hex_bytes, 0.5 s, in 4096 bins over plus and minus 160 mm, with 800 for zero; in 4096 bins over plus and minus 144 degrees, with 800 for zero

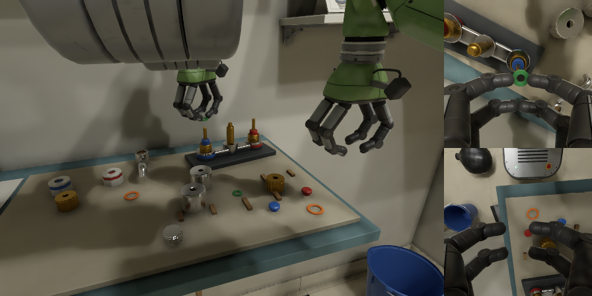R 209 199 423, 0 100 0, -97 0 -24, 26, tips 19 -21 131, 18 21 131, -18 21 130, -18 -21 130. L -63 204 646, 0 100 -1, -65 -1 -76, 14, tips 19 18 131, 18 -12 131, -18 -7 129, -18 8 128. Base. Camera 336, -1 41 91, 100 3 0

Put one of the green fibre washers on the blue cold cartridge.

800800800800800800CA58008008008008008008008008008008008007F6804828800800800FF380080D8018008008008007F27FE80080E7FE800800800
